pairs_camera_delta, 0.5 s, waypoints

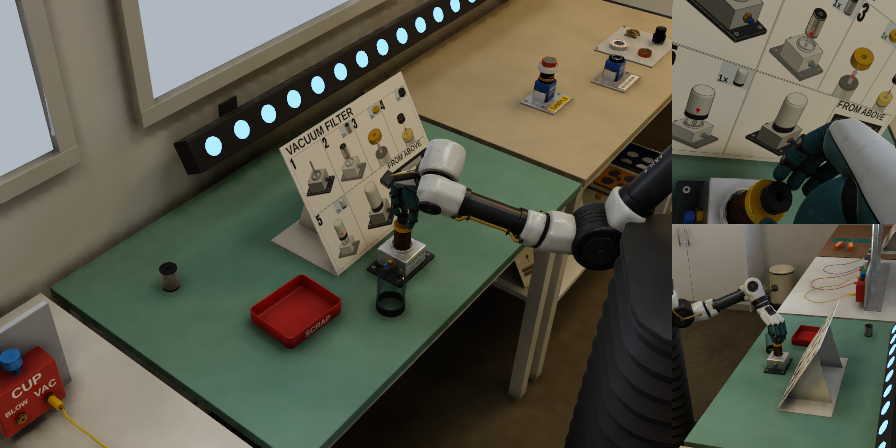R 142 -16 1679, -1 79 61, -36 -57 73, 34, tips 16 23 124, 21 71 125, 4 71 125, -12 72 122, -28 74 109. Base. Camera 1161, 0 -78 -62

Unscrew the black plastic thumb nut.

position x=-3 y=+0 z=+0 rotation rx=+0.0 ry=+48.2 rz=+37.2 grip=-7 thumb thumb_x=-1 thumb_y=+7 thumb_z=+0 index index_x=+0 index_y=-5 index_z=+0 middle middle_x=+0 middle_y=-5 middle_z=+0 ring ring_x=+0 ring_y=-8 ring_z=+0 little little_x=+0 little_y=-6 little_z=+0 | base forward=+0 left=+0 turn_left=+0.0
